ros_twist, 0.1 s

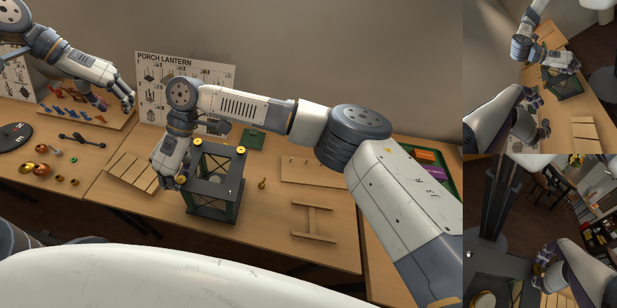R 330 205 985, 0 0 -100, -96 29 0, 22, tips 15 28 124, 24 66 125, 6 65 126, -10 40 66, -21 39 60. L 425 394 1107, 0 0 -100, -25 97 0, 44, tips 15 -17 124, 24 -77 125, 6 -76 125, -10 -40 66, -21 -39 59. Base. Head 14 55. Camera 120 18 1455, 56 14 -82, 24 -97 0

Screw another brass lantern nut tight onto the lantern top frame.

right_twist: {linear: {x: 0.000, y: 0.000, z: 0.000}, angular: {x: -0.04, y: 0.03, z: -1.93}}
right_gripper: {position: 0.017}
right_thumb: {thumb_x: 0.003, thumb_y: 0.046, thumb_z: -0.018}
right_index: {index_x: 0.000, index_y: -0.030, index_z: -0.010}
right_middle: {middle_x: 0.000, middle_y: -0.033, middle_z: -0.011}
right_ring: {ring_x: 0.001, ring_y: 0.000, ring_z: -0.011}
right_little: {little_x: 0.000, little_y: 0.000, little_z: 0.000}
left_twist: {linear: {x: 0.000, y: 0.000, z: 0.000}, angular: {x: 0.00, y: 0.00, z: 0.00}}
left_gripper: {position: 0.044}
left_thumb: {thumb_x: 0.000, thumb_y: 0.000, thumb_z: 0.000}
left_index: {index_x: 0.000, index_y: 0.000, index_z: 0.000}
left_middle: {middle_x: 0.000, middle_y: 0.000, middle_z: 0.000}
left_ring: {ring_x: 0.000, ring_y: 0.000, ring_z: 0.000}
left_little: {little_x: 0.000, little_y: 0.000, little_z: 0.000}
cmd_vel: {linear: {x: 0.000, y: 0.000}, angular: {z: 0.00}}
head: {pan: 0.00, tilt: 0.00}
